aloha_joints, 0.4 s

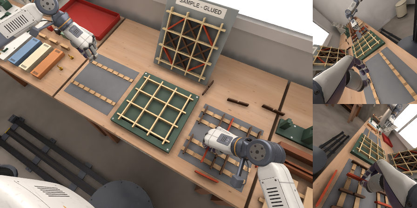R joints 68 67 -77 102 115 -60 -59, 482 -243 43, 0 8 -100, 12 99 8, 0, tips 15 39 124, 16 55 125, 6 44 66, -10 40 59, -21 39 54. L joints 90 62 -87 76 125 -83 -76, 550 348 138, 0 0 -100, -2 100 0, 17, tips 15 -31 124, 24 -62 125, 6 -62 125, -10 -40 66, -21 -39 59. Torso joints 656. Camera 262 -196 740, 36 27 -89, 52 -85 -5
[1.576, 1.075, -1.520, 1.328, 2.188, -1.453, -1.322, 0.17, 0.015, -0.031, 0.124, 0.024, -0.062, 0.125, 0.006, -0.062, 0.125, -0.010, -0.040, 0.066, -0.021, -0.039, 0.059, 1.189, 1.167, -1.345, 1.788, 2.010, -1.044, -1.032, 0.00, 0.015, 0.039, 0.124, 0.016, 0.055, 0.125, 0.006, 0.044, 0.066, -0.010, 0.040, 0.059, -0.021, 0.039, 0.054, 0.656]

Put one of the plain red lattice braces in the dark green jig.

[1.578, 1.074, -1.520, 1.325, 2.189, -1.457, -1.321, 0.17, 0.015, -0.031, 0.124, 0.024, -0.063, 0.125, 0.006, -0.062, 0.125, -0.010, -0.040, 0.066, -0.021, -0.039, 0.059, 1.315, 1.127, -1.436, 2.039, 1.625, -0.837, -0.286, 0.00, 0.016, 0.049, 0.121, 0.018, 0.044, 0.121, 0.006, 0.044, 0.065, -0.010, 0.040, 0.058, -0.021, 0.039, 0.054, 0.654]
